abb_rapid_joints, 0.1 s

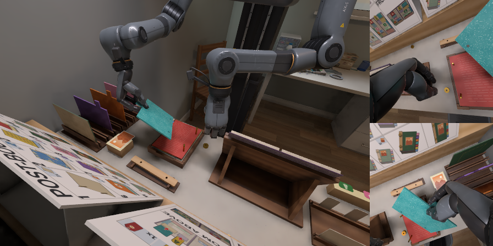R joints 21 18 -22 79 41 -81 72, 555 -115 177, -35 70 -62, 57 -37 -74, 0, tips 16 40 123, 24 54 124, 6 54 124, -14 43 56. L joints 12 18 -44 94 9 -92 81, 447 96 140, -39 -20 -90, -71 -55 43, 10, tips 17 -33 124, 25 -60 124, 6 -61 125, -14 -61 121. Torso joints 930. Base. Camera 861 274 513, -64 -43 -64, -61 79 8
T_ROB_R: MoveAbsJ [21.1,18.2,-22.4,79.4,41.4,-80.7,71.7], vmax, fine, tool0;
T_ROB_R: g_MoveTo 0.0;
T_ROB_R: Set_thumb [16.2,39.7,122.7];
T_ROB_R: Set_index [24.1,53.6,124.4];
T_ROB_R: Set_middle [5.6,53.6,124.1];
T_ROB_R: Set_ring [-13.5,42.7,56.4];
T_ROB_L: MoveAbsJ [11.5,17.7,-44.1,93.8,8.9,-92.0,81.4], vmax, fine, tool0;
T_ROB_L: g_MoveTo 10.3;
T_ROB_L: Set_thumb [16.6,-33.3,123.8];
T_ROB_L: Set_index [24.7,-59.7,124.4];
T_ROB_L: Set_middle [5.6,-60.6,124.8];
T_ROB_L: Set_ring [-13.8,-61.0,121.2];
Set_torso [929.7];
Set_base [0.0,0.0,0.0];

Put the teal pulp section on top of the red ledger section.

T_ROB_R: MoveAbsJ [19.2,16.4,-19.0,78.1,45.0,-83.0,76.3], vmax, fine, tool0;
T_ROB_R: Set_thumb [21.7,73.4,104.2];
T_ROB_R: Set_index [22.1,33.5,114.5];
T_ROB_R: Set_middle [5.6,36.7,114.1];
T_ROB_R: Set_ring [-13.4,42.7,56.3];
T_ROB_L: g_MoveTo 10.6;
T_ROB_L: Set_thumb [16.3,-33.4,123.6];
T_ROB_L: Set_index [24.3,-60.0,124.4];
T_ROB_L: Set_middle [5.6,-59.8,124.1];
T_ROB_L: Set_ring [-13.4,-60.9,121.2];
